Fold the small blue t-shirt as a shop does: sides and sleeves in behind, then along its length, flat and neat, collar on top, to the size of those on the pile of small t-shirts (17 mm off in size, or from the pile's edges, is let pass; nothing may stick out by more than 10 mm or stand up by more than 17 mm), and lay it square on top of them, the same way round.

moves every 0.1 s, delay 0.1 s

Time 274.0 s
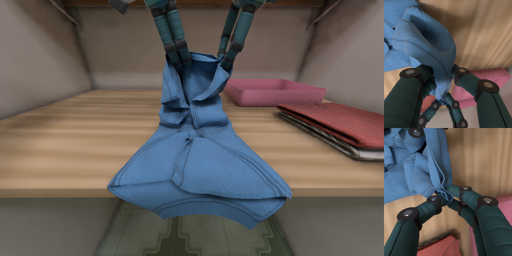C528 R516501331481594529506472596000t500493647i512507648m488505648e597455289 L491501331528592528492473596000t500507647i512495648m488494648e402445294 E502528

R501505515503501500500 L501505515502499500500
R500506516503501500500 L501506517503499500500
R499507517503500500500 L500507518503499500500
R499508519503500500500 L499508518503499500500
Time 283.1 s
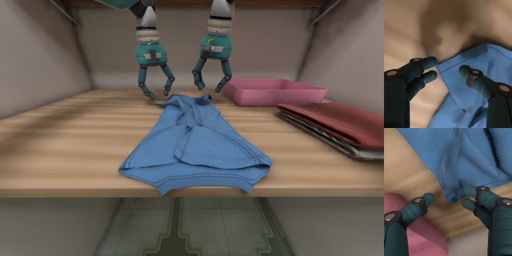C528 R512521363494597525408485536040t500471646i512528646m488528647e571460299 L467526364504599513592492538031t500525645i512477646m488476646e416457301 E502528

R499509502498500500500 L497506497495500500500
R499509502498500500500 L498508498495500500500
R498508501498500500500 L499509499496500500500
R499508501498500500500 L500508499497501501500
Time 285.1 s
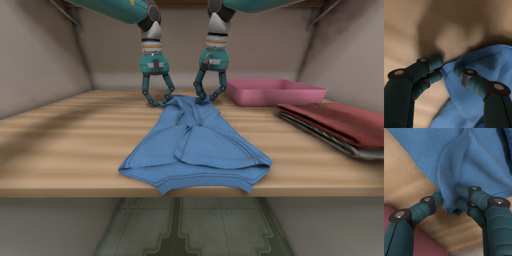C528 R512529364494598519408487537014t500486646i512517646m488517647e567465300 L468533363502600501592497538014t500516645i512486646m488485646e422462303 E502528

Rt500506500i500495500m500495500 Lt500497501i500504500m500504500
Rt500506500i500495500m500495500 Li500504500m500504500
Rt500506500i500495500m500495500 Lt500496500i500504500m500504500
Rt500506500i500495500m500494500 Lt500495500i500505500m500504500
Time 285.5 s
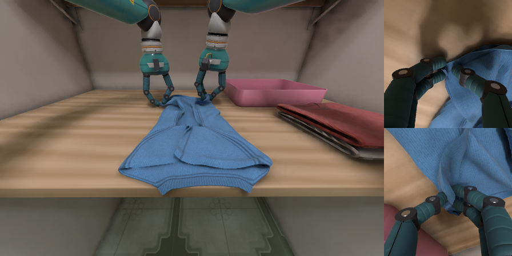C528 R512529364494598519408487537002t500493646i512511647m488511647e567465300 L468533363502600502592497538007t500514645i512490646m488490646e422462303 E502528

Rt500506500i500495500m500494500 Li500505500m500504500
Rt500505499i500494500m500493499 Lt500496500i500505500m500505500
Rt500503498i500493499m500491498 Lt500496500i500505500m500505500
Ri500492499m500496498 Lt500496500i500505500m500505500
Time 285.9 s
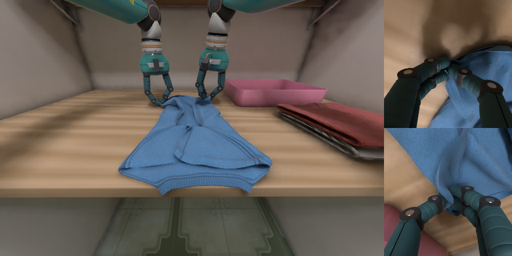C528 R512529364494598519408487537000t500494648i512509648m488510649e567465300 L468533363502600502592497538000t500509645i512495647m488494647e422462303 E502528

Rt500506498i500496499m500495498 Lt500495500i500504500m500506500
Rt500510496i500495497m500493497 Lt500498499i500502499m500503499
R499500502500499500500t500514494i500493496m500490496 L499501500501500500500t500493497i500505498m500506497
R499499503t500515493i500491495m500489495 L499499500502500500500t500490495i500508496m500509495
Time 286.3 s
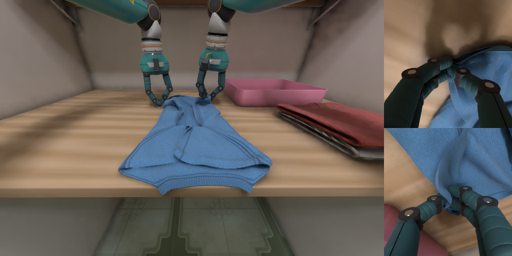C528 R512529364494598519408487537000t500493648i512507648m488509648e567465300 L468533363502600502592497538000t500508646i512498647m488495648e422462303 E502528

R498497503501498499500 L500495500502500500500t500489496
R498496503502497499500 L502492500503500500500t500490496m500509496
R497497503502497499500 L501491501504500499500
R497497503501498500500 L500492501503500499500
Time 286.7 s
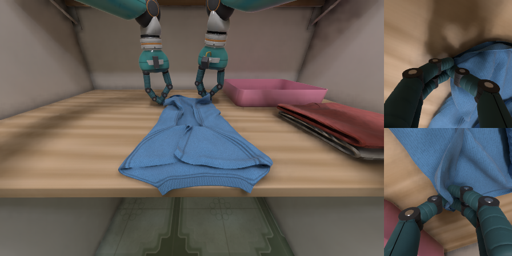C528 R511527366494598521406488533000t500494647i512507647m488510648e566464300 L468530363503600507592495538000t500506646i512500646m488496647e419460302 E502528

R497497503501498500500 L500492501503500499500
R497498502501498499500 L501494501503500500500
R498499501 L501496500
hold
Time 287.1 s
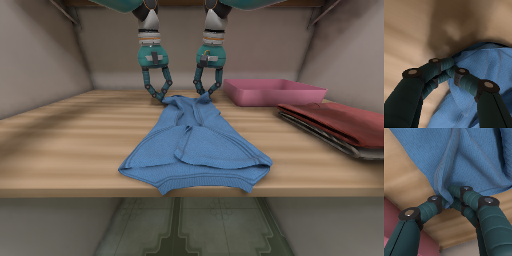C528 R509526367495598522405488530000t500494647i512507647m488510648e564464300 L468527363503599510592493538000t500506646i512500646m488496647e417458302 E502528

hold
hold
R499500502501498500500
R497500504501496500500
R496500505501496500500
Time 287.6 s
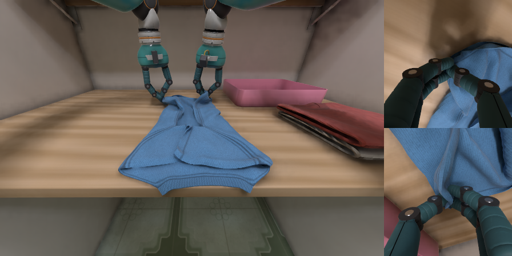C528 R509526368494597522405488528000t500494647i512507647m488510648e563464301 L468527363503599510592493538000t500506646i512500646m488496647e417458302 E502528

R495500506502495499500
R494500506502494499500
R494501506502494499500
R494501506502494499500
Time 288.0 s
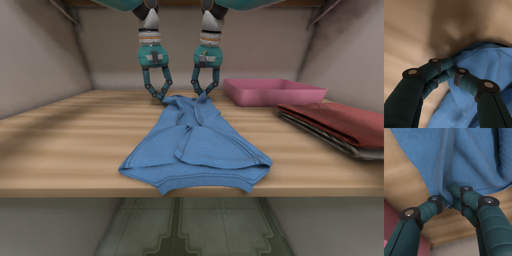C528 R507526370494597524403489521000t500494647i512507647m488510648e561464301 L468527363503599510592493538000t500506646i512500646m488496647e417458302 E502528

R494501507502493499500
R494502508501494499500
R494503508501494499500
R494503507501495499500
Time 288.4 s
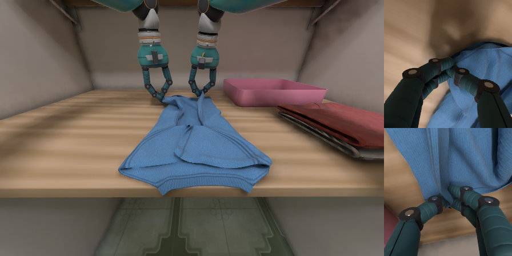C528 R505527373493596525401490512000t500494647i512507647m488509648e557465301 L468527363503599510592493538000t500506646i512500646m488496647e417458302 E502528

R494504506500495498500
R495505505500495498500
R495505505501496499500
R497504505501497499500
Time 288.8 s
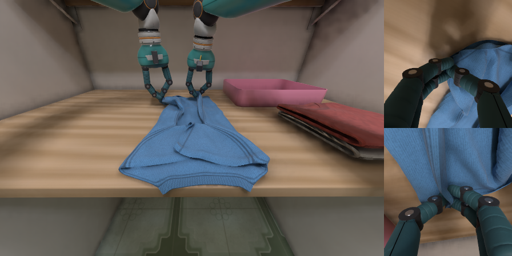C528 R502529376493597525400492504000t500494647i512507647m488509648e550467301 L468527363503599510592493538000t500506646i512500646m488496647e417458302 E502528

R498503503500497499500
R498502502
hold
hold
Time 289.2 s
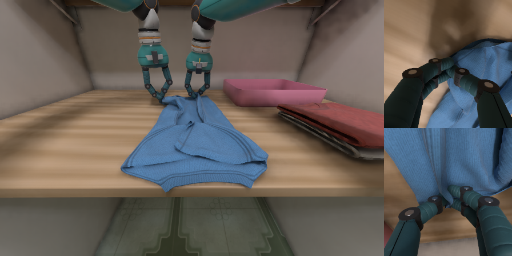C528 R501530377493597525400493500000t500494647i512507647m488509648e546468300 L468527363503599510592493538000t500506646i512500646m488496647e417458302 E502528

hold
hold
R499500500t500511495i500493497m500491496
R498500500t500500497i500501498m500499497
R497499500t500488498i500510499m500508498 L500500500501500499500
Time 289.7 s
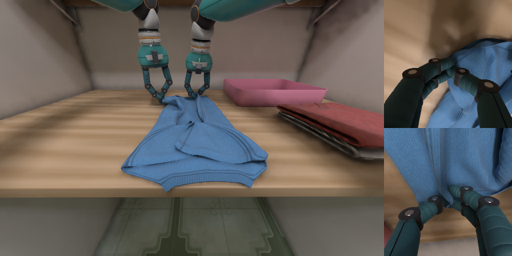C528 R501530377493597525400493500000t500494647i512508647m488510648e546468300 L468527363503599510592493538000t500506646i512500646m488496647e417458302 E502528

R497499501t500484499i500513500m500511499
R497498501t500484500i500513500m500512500 L500499500501500500500
R497498500t500491500i500507500m500507500 L500499500501500500500
R499496499501500500500t500497500m500503500 L500498500502500499500
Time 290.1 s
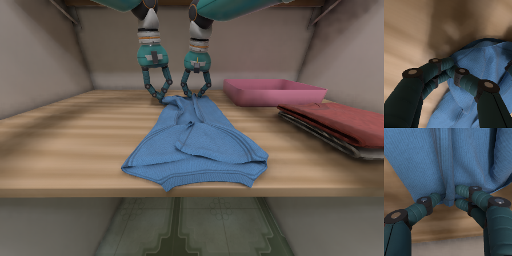C528 R499529377493597525400493500024t500479646i512520647m488520646e544468300 L468527363504599512592492538000t500506646i512500646m488496647e417458302 E502528

R500494498503500500500 L500498500
R500491498504500501500 L501498500501499500500
R500490496504500501500e518491502 L502498501501499500500
R501488495504500501500e520489501 L501498501502500500500
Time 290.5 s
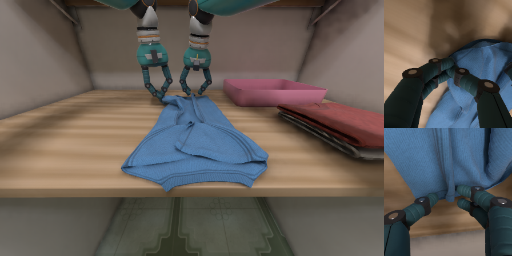C528 R499526377492595529400492500027t500477645i512521646m488521646e548466301 L469526363505599514592490538000t500506646i512500646m488496647e415457301 E502528

R501486494505501501500 L500498501502500499500
R501488493504501501500 L501498501502500499500
R501490492502501501500 L502497502503500500500
R501493489500501501500 L502496503504500500500
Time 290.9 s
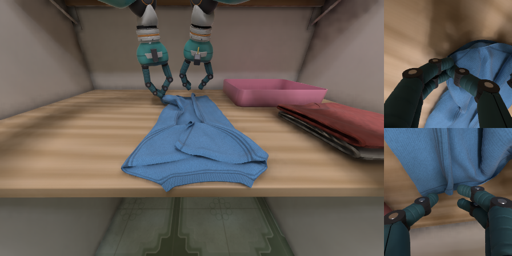C528 R499521374492593535400491500027t500477645i512521646m488521646e557462301 L469525364505598517592488538000t500506646i512500646m488496647e415457301 E502528

R502493485498501501500 L503496504504500500500
R501495479496502501500 L505497504504500500500
R501496475495502501500 L506498504504500500500
R501496470495502501500 L507498506503500500500
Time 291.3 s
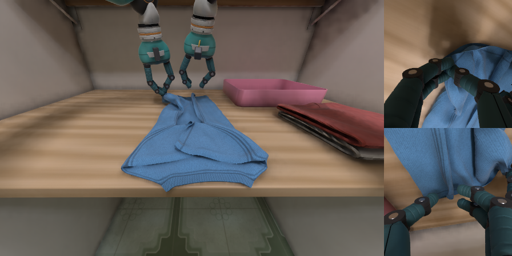C528 R500518366491594533401489503027t500477645i512521646m488521646e563460301 L471524366505597523592486537000t500506646i512500646m488496647e414456301 E502528

R501495468496502501500e517490497 L508497508503500499500
R502495467496502501500 L510497509504500499500
R501496466496502501500 L511498509504499499500
R500498466495502501500 L511500509503499500500
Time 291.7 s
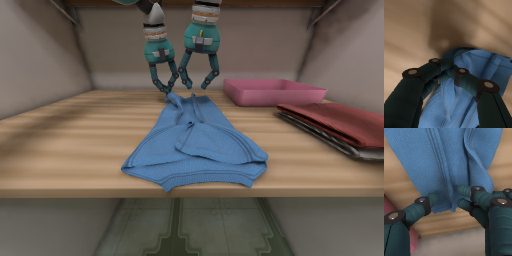C528 R500516350490596527401488507027t500477645i512521646m488521646e572456299 L475523370506596528591483537000t500506646i512500646m488496647e418456302 E502528

R499498466495502501500 L510499510503500500500
R499499469495502501500 L510500510503500500500
R498500472495502500500 L510501509502500499500
R497502474495502500500 L509503508
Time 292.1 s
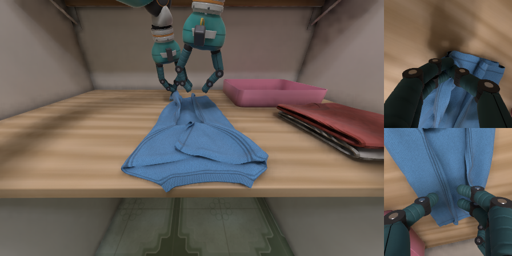C528 R500516338490597522401487511027t500477645i512521646m488521646e575456298 L479523374506595532591482537000t500506646i512500646m488496647e422457303 E502528

R496504474495501499500 L508505508501500500500
R496503474496501499500e499497500 L509506507
R495501475496502499500 L508507507
R496501476496502499500 L508506506
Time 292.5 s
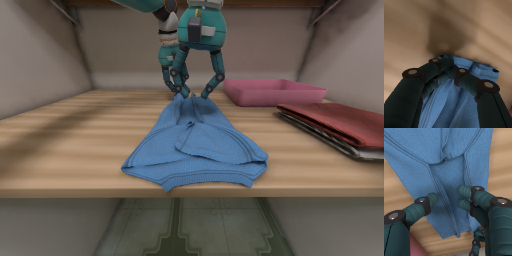C528 R499517326491598516402489514027t500477645i512521646m488521646e576455298 L483525377506594533591481536000t500506646i512500646m488496647e428459304 E502528

R496502476495502499500 L508505506
R496503477496502500500 L507504505500500500500
R495503479496501500500 L506504504
R495503481496501499500 L505504503499500500500
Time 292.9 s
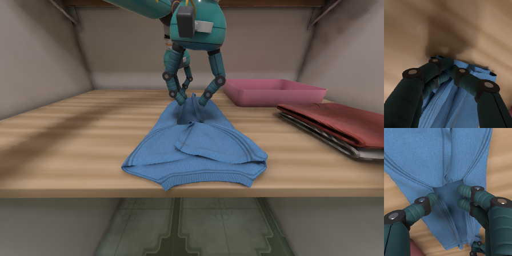C528 R497518316492599510402491517027t500477645i512521646m488521646e575455298 L486527379506594532591481536000t500506646i512500646m488496647e433461305 E502528

R495504481497501499500 L504504503
R496504482497501499500 L503504503
R497504484497501499500 L503504502
R497504485497502500500e496500501 L503504501499500500500
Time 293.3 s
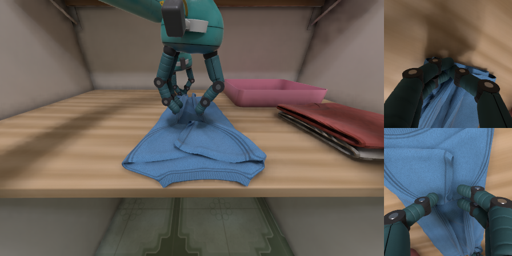C528 R495519307494600506402493519027t500477645i512521646m488521646e573456299 L488529380507595531591482536000t500506646i512500646m488496647e437463305 E502528

R497503487e499498500 L503504501
R499501492499500500500
hold
R500501500
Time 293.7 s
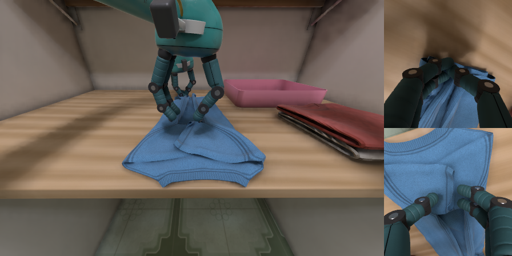C528 R494521303494600503402494520027t500477645i512521646m488521646e572456299 L489530381507595530591482537000t500506646i512500646m488496647e440464305 E502528

hold
hold
hold
R499501499500500499500 L499497499
R498502499499500498500 L497494499501500499500
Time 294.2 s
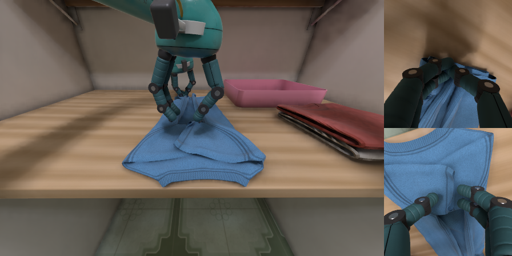C528 R494521303494600503402494520027t500477645i512521646m488521646e572457299 L489530381506595530591482537000t500506646i512500646m488496647e439464305 E502528

R497502498499500498500 L496492498
R497501498500500497500 L496492498501500499500
R498502497500500497500 L496491498501500498500
R497503497499500497500 L495492497
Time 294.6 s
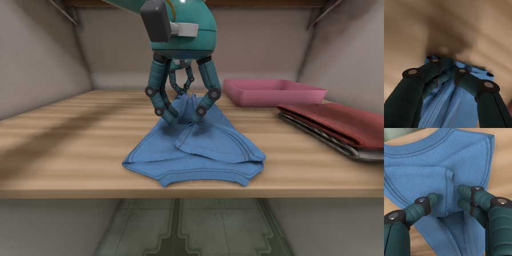C528 R493521302498600502402498520027t500477645i512521646m488521646e569457299 L487527380508594532591480536000t500506646i512500646m488496647e435462305 E502528

R497503497499500497500 L494492497500500498500
R497503498500500496500 L493492497
R497504497500500496500 L491492497501500499500
R497504497499501496500 L489493497501500499500
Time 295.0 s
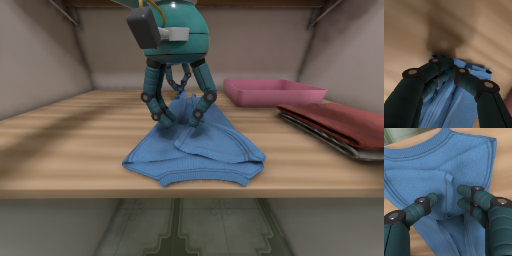C528 R492523301504600502402503520027t500477645i512521646m488521646e565457300 L484523379510594533591478536000t500506646i512500646m488496647e430460304 E502528

R498504498499500496500 L487493497501500498500
R498504498499500496500 L487493498
R499504498499500496500 L487495498501500499500
R499504499500500496500 L488497498501500499500
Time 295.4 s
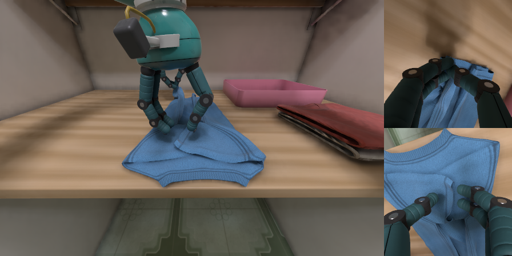C528 R491525300510600500403509521027t500477645i512521646m488521646e560457301 L479520378512593534590475536000t500506646i512500646m488496647e422458303 E502528

R499504499500500496500 L488499498
R499504499500500496500 L488500498500500499500e488496497
R500505499500500496500 L487501498499500498500
R500505499500500497500 L487501498
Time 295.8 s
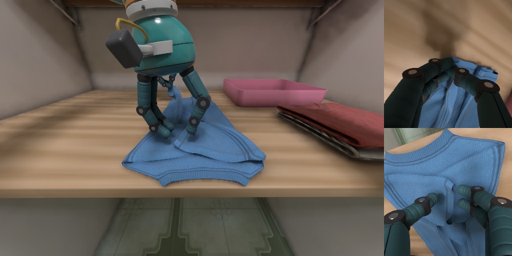C528 R491526299516599500403515521027t500477645i512521646m488521646e556457301 L474520377513593535590474536000t500506645i512500646m488496647e417456302 E502528

R500504500500500497500 L489502498499500499500
R500505500500500497500 L491503497499500499500
R499504499500500497500 L491504498499500499500
R499504499500500497500 L491504499499500499500
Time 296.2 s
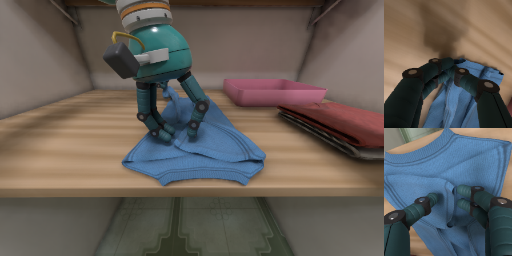C528 R491528299521598500404520521027t500477645i512521646m488521646e552458301 L468521376515593533589472536000t500506645i512500646m488496647e411456300 E502528

R500504499500500497500 L491504499
R500503500 L493503498499500499500
hold
hold
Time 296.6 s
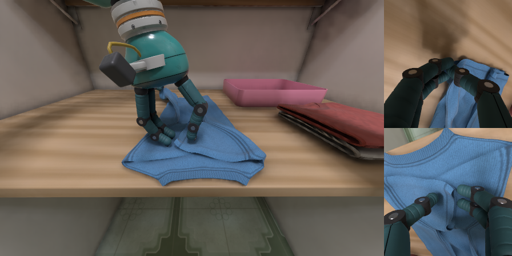C528 R491529299524597500405523521027t500477645i512521646m488521646e551459301 L466522375517593532589472537000t500506645i512500646m488496647e409457299 E502528

hold
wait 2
R501501500t500505500i500496500m500496500 L498501500i500505498
R503501500 L496503499t500493497m500508497
R503500499t500505500i500496500m500496500 L494505499499501500500i500504498m500507497
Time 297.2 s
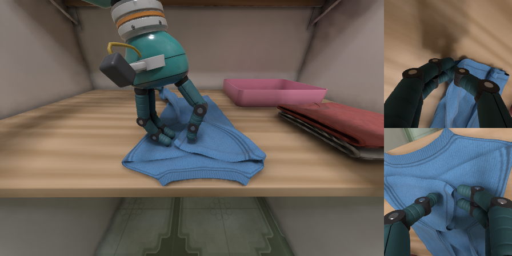C528 R491529299523597500405523521026t500478645i512521646m488521646e551459301 L466522375517593532589472537000t500506645i512500646m488496647e409457299 E502528

R503499499t500505500i500496500m500496500 L493507499498501500500
Rt500505500i500496500m500496500 L493507500498500500500
Rt500505500i500496500m500496500 L493506500t500494497i500504498
Rt500505500i500495500m500496500 L492506500498500500500
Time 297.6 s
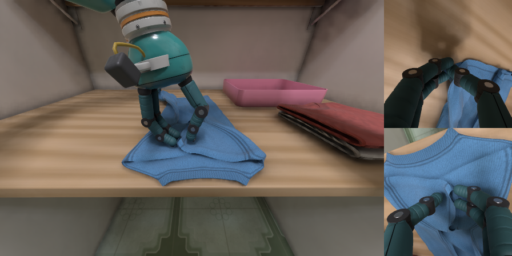C528 R492529299523597500405523521013t500485645i512515646m488515646e552459301 L462525375517594530589473537000t500506646i512500646m488496647e407459299 E502528

Rt500505500i500495500m500496500 L492507499
Rt500505500i500495500m500496500 L493507499498500500500
Rt500505500i500495500m500496500 L494506500498501500500
Rt500505500i500495500m500496500 L495505500498501500500
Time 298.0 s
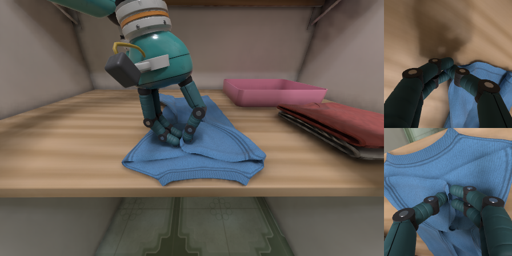C528 R492529299523597500405523521004t500490645i512510647m488511646e552459301 L459528374517595528589473537000t500507645i512500646m488496647e406460298 E502528

Rt500505500i500495500m500496500 L496504499
Rt500505500i500495500m500495500 L498502500
Ri500494499m500495500
Rt500505499i500493499m500495500
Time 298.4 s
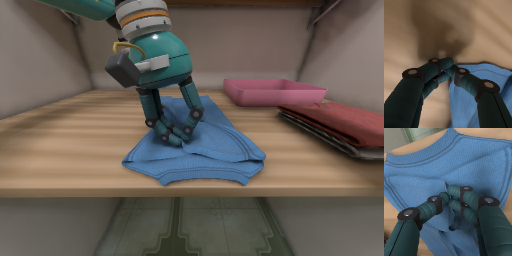C528 R492529299523597500405523521000t500494646i512507648m488507647e552459301 L458529374517595526589474537000t500507645i512500646m488496647e406461298 E502528

Rt500503499m500494500
Rt500505498i500495498m500497499
Rt500510496i500492497m500495498
Rt500511495i500492496m500495497
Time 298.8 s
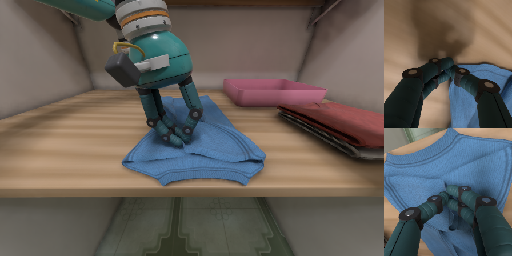C528 R492529299523597500405523521000t500495647i512506648m488504647e552459301 L458529374517595526589474537000t500507645i512500646m488496647e406461298 E502528

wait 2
R500499500 L502497500
L503494501501500501500
R501498501500500501500 L505492501502500501500
R502497501 L506491501502499501500
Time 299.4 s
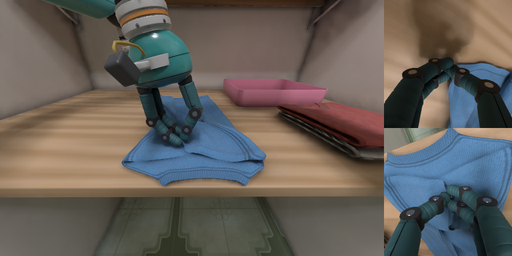C528 R492529299523597500405523521000t500496647i512507648m488502646e552459301 L459528374516595527589474537000t500507645i512500646m488496647e406460298 E502528

R502497500500500502500 L507490501502499501500
R502497500 L508491500502500501500
R502497500500500502500 L509492501502500501500
R501497500 L510492502503500501500
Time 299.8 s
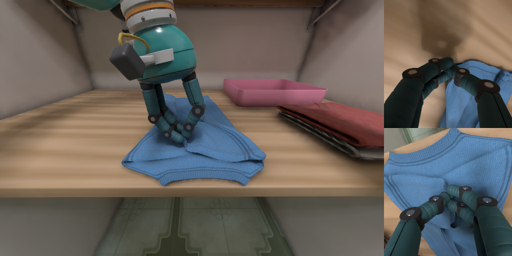C528 R493528299521598500404521521000t500496647i512507648m488502646e554458301 L462524375515594530589474537000t500507645i512500646m488496647e407458299 E502528

R501497500500500502500 L511493502
R502497499 L512494501502499500500
R503497499500500502500 L514494502503499501500
R503496500500500502500 L516496502
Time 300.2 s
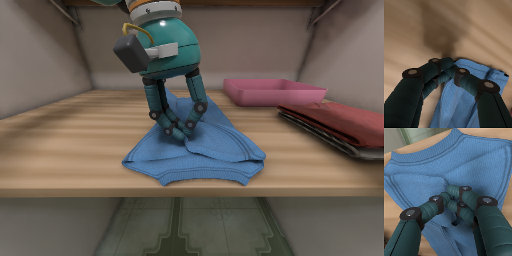C528 R494526299518598500404518521000t500496647i512507648m488502646e556457301 L467520376514593533589474536000t500507645i512500646m488496647e410457300 E502528

R502496500500500502500 L516498502
R501496500499500502500 L515500502501500500500
R501496500499500502500 L514502502
R502497500500500502500e507495499 L514504501500500500500
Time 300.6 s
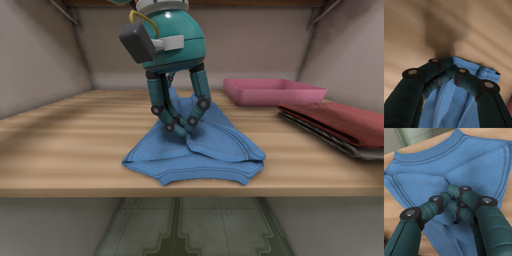C528 R494525299515599499403515521000t500496647i512507648m488502646e559457301 L474520377513593535590474536000t500507645i512500646m488496647e415456301 E502528

R503497500500500503500 L514505501499500500500
R503497500500500503500 L514507502
R503498500500500502500 L513509502499500500500
R502497500500500502500 L512508502499500500500
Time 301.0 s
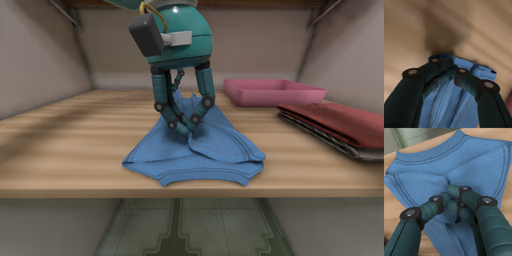C528 R496524299511599499403511521000t500496647i512507648m488502646e563456300 L480523377513593534590474536000t500507645i512500646m488496647e421458303 E502528

R502496499500500502500 L510508501499500500500
R502497499 L509509501499501500500
R502498500500500501500 L508508502499501500500
R501498500500500502500 L507507502499500500500
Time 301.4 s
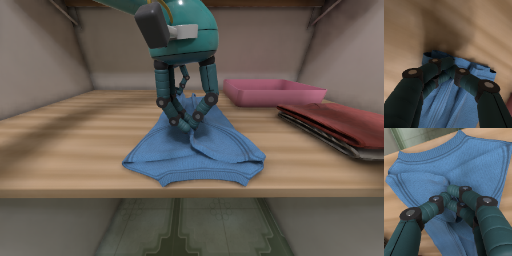C528 R496522298509600500403509521000t500496646i512507648m488503646e565456300 L484527378513594532590475536000t500507645i512500646m488496647e426461304 E502528

L505507502499500500500
R501499500500500501500 L504506501499500500500
L502503501
hold
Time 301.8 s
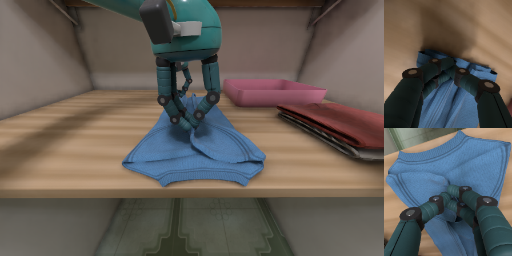C528 R497522298507600500402507521000t500496646i512507648m488503646e567455300 L486529378513594531590476536000t500507645i512500646m488496647e430463304 E502528

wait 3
R502498500500500501500 L499501500m500506498
R503496500500500502500 Lt500500499i500497500m500500499
R504494500500500502500 L498501500t500510500i500486501m500490500
R505494500500499502500 L498500499t500516500i500484500m500482499
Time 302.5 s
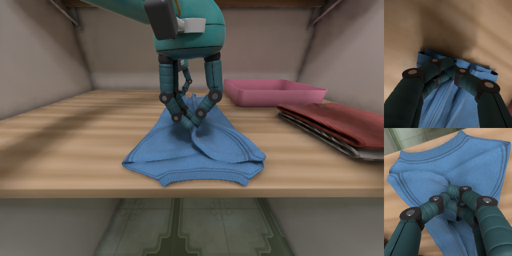C528 R498521299505600500402505521000t500496646i512507648m488503646e569455299 L486530379513594531590476536000t500507645i512499646m488496647e430463304 E502528

R505494500500499502500 L498499500t500517500i500481500m500482499
R505494499500499502500 Lt500510500i500487500m500488500
R507493500500499503500 L500498500
R508494500500500503500 L500497499501500500500
